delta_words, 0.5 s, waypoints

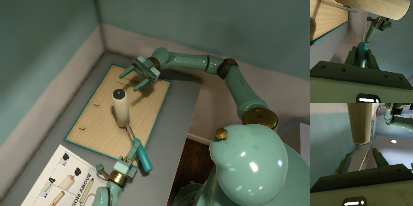R -66 629 489, -62 -16 -77, 74 19 -64, 64. L -29 761 285, 46 0 89, 0 -100 0, 31. Base. Camera 911, 4 84 53, 100 -5 0

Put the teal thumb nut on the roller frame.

R right 17 down 21 away 42 tipaway 32 cw 2 tipleft 9 L right 0 tipaway 0 close 10 B500500500
